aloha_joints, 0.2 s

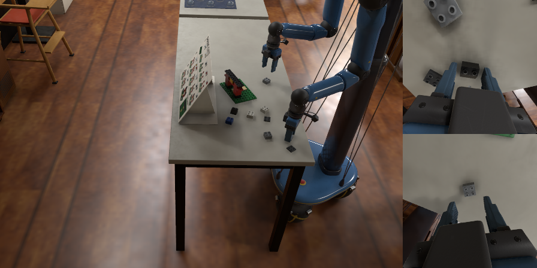R joints -17 -13 115 0 -103 -24, 343 -135 100, 0 0 -100, 65 -76 0, 52. L joints 26 -17 104 0 -87 -56, 298 322 16, 0 0 -100, -50 -87 0, 50. Torso joints 787. Base. Camera 777 1619 1203, -4 -74 -67, -100 2 4
[0.454, -0.301, 1.818, -0.002, -1.519, -0.977, 0.53, -0.298, -0.220, 2.014, 0.002, -1.795, -0.412, 0.56, 0.787, 0.000, 0.000, 0.000]

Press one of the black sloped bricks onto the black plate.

[0.454, -0.301, 1.818, -0.002, -1.519, -0.977, 0.10, -0.298, -0.220, 2.014, 0.002, -1.795, -0.412, 0.56, 0.787, 0.000, 0.000, 0.000]
